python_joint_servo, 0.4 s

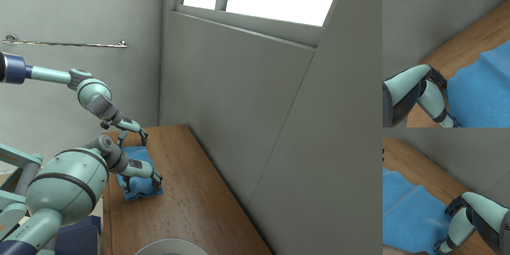R joints 74 50 -86 119 39 -75 75, 537 -179 21, 2 0 -100, 100 -1 2, 70, tips 15 5 125, 21 89 126, 4 91 125, -13 85 121. L joints 69 27 -81 110 35 -93 84, 539 51 17, -2 1 -100, -99 -11 2, 91, tips 15 8 123, 21 -98 125, 4 -97 126, -13 -97 122. Torso joints 320. Camera 473 -627 548, 37 76 -53, 92 -37 11
right.servo_j([1.283, 0.881, -1.509, 2.080, 0.679, -1.307, 1.313])
right.gripper.move(0.070)
right.move_thumb(0.015, 0.005, 0.125)
right.move_index(0.021, 0.089, 0.126)
right.move_middle(0.004, 0.091, 0.125)
right.move_ring(-0.013, 0.085, 0.121)
left.servo_j([1.201, 0.470, -1.408, 1.911, 0.616, -1.620, 1.458])
left.gripper.move(0.091)
left.move_thumb(0.015, 0.008, 0.123)
left.move_index(0.021, -0.098, 0.125)
left.move_middle(0.004, -0.097, 0.126)
left.move_ring(-0.013, -0.097, 0.122)
torso.move(0.320)

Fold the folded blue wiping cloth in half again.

right.servo_j([1.282, 0.880, -1.510, 2.076, 0.679, -1.304, 1.312])
right.move_thumb(0.015, 0.005, 0.124)
right.move_middle(0.004, 0.090, 0.126)
right.move_ring(-0.013, 0.086, 0.121)
left.servo_j([1.198, 0.471, -1.410, 1.919, 0.611, -1.625, 1.463])
left.gripper.move(0.066)
left.move_thumb(0.015, -0.011, 0.127)
left.move_index(0.021, -0.089, 0.127)
left.move_middle(0.004, -0.091, 0.126)
left.move_ring(-0.013, -0.091, 0.122)
